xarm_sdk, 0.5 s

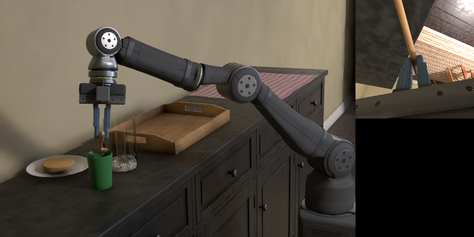R 436 610 219, -8 28 -96, -80 -59 -10, 11. Camera -360 1666 604, 47 -85 -26, -88 -47 -4
arm.set_servo_cartesian([435.9, 610.0, 219.5, -173.8, 15.7, -51.6])
arm.set_gripper_position(85)

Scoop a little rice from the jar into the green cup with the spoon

arm.set_servo_cartesian([480.2, 556.2, 290.1, -174.3, 40.7, -52.0])
arm.set_gripper_position(14)
